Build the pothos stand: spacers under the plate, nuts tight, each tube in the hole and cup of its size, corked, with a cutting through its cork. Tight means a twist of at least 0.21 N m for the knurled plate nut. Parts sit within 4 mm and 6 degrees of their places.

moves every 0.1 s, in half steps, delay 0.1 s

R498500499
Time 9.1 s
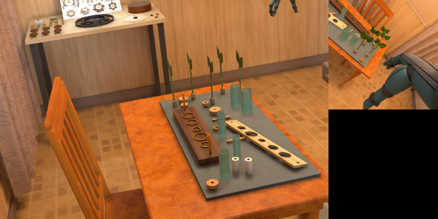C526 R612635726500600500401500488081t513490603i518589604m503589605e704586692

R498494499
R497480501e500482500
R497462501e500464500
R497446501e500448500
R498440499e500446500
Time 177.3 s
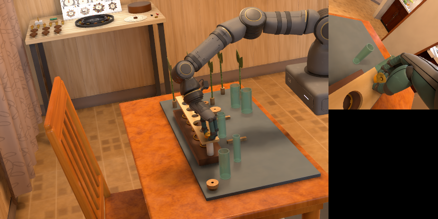C526 R515685575500600500548500412021t512522605i518556606m503555606e562616639

R500500502500556500500
R500500502500564500500t503510497
R500500502500570500500
R500498502500572500500
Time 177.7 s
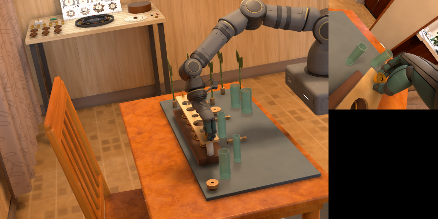C526 R515686575500600500519500402020t511522604i518556605m503555605e564610646

R500498502500572500500
R500500502500572500500
R500500502500572500500
R500500502500572500500
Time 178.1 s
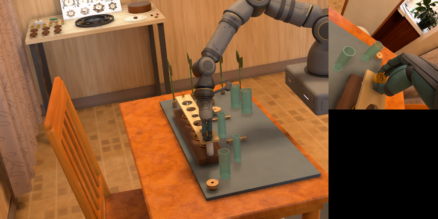C526 R515686575501600500477500403020t512522604i518556605m503555605e568599647

R502500502500572500500
R502500502500572500500
R502500500500572500500
R502500500502572500500
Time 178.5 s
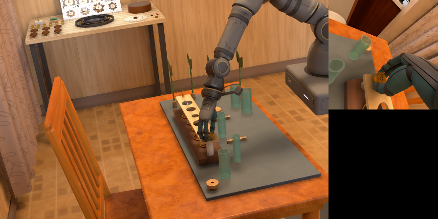C526 R516686575501600500438500422020t512523604i518556605m503555605e574588637

R500500502502572500500
R500500502502572502500
R503498504502572502500
R502498502502572502500
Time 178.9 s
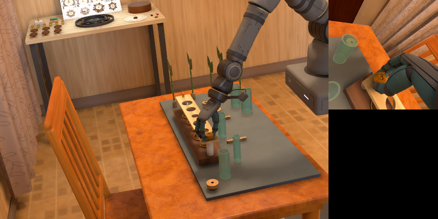C526 R516686575501600499411501455020t512523604i518556605m503555605e584581615

R502498502502572502500
R500498500502572502500
R500496498502572502500
R500496498500572502500i499489497
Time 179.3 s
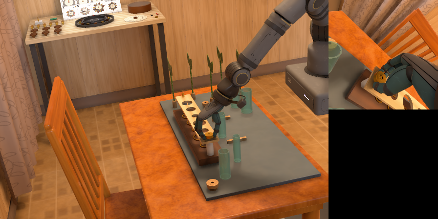C526 R516686576501600499400501496019t514524604i518557606m503554605e599587591

R501498496500572502500
R501498496502572502500
R499498496502572502500
R500498498502572502500
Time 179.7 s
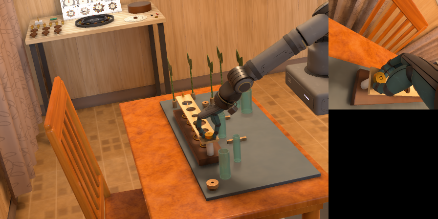C526 R516686575500600499408500539019t513523604i517556605m503554605e610604577

R500498500500570500500
R500498500500570500500
R498500500500572500500
R498498500500572500500
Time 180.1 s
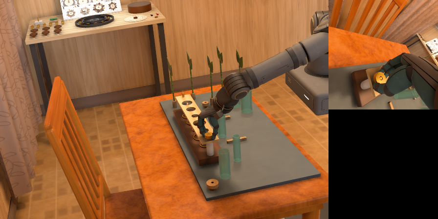C526 R516686575500600500432500573019t512523604i517556605m503554605e609615575

R498498502500572500500
R498498502500570498500t504509498
R498500502500566498500
R498498502500558498500
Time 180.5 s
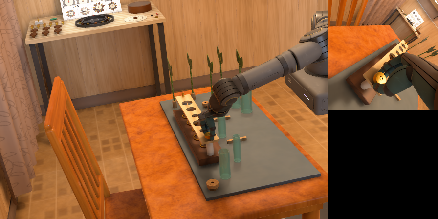C526 R516686575499600500469499595020t512523604i517556605m503554605e598622578

R498498500498548500500
R498498500498536500500
R498498500498524498500
R498498500500514498500
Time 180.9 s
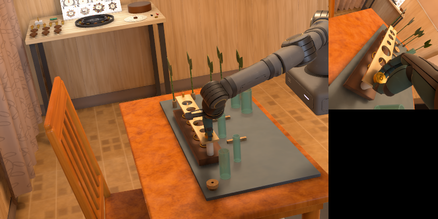C526 R516686575499600501500499600020t513523604i517556605m503554605e587626584

hold
hold
hold
Rt503508498i500492498
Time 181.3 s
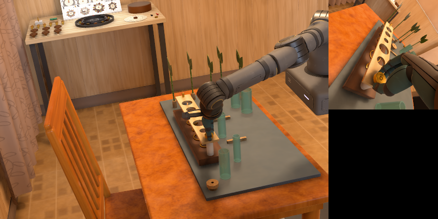C526 R516686575500600501506499600020t513523604i517556605m503554605e584628587

Rt501503500i500497500m500499500
Rt500499500i500501500m500501500
Rt500499500i500501500m500501500
Rt500498500i500501500m500502500
Rt500498500i500502500m500502500
Rt500495500i500505500m500506500
Rt500493500i500508499m500510499
Ri500506499m500508499
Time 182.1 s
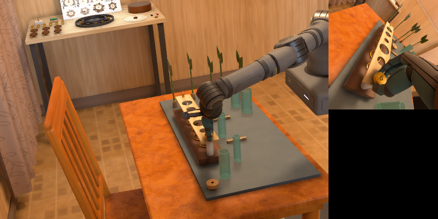C526 R515686575500600501506499600027t512519604i518560606m503558606e583627588

Rm500504500
hold
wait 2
R501500504
hold
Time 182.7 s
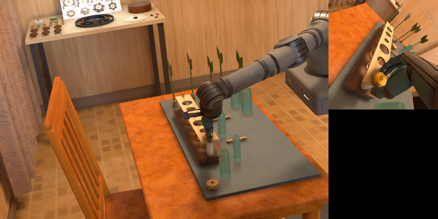C526 R515686575500600501506499600039t512514604i518566605m503566605e583627588

R500500502498492500500
R500498502498484500500
R500498502500466500500
R501498504500450500500e568482451
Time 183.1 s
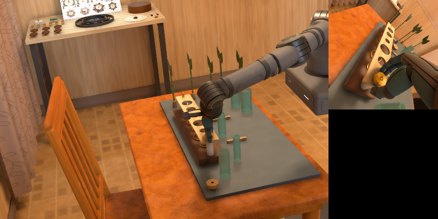C526 R515686575500600500502500600039t512514604i518566605m503566605e586626586

R500498502500430500500
R500496502500414502500
R500498502500400502500
R500498502500394502500
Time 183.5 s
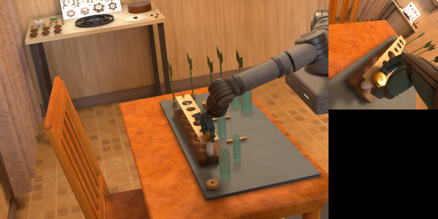C526 R515686575500600499466501594039t512514604i518566605m503566605e599622577

R500500502500392502500
R500500502500392502500
R501500504500392500500
R501500504500392500500
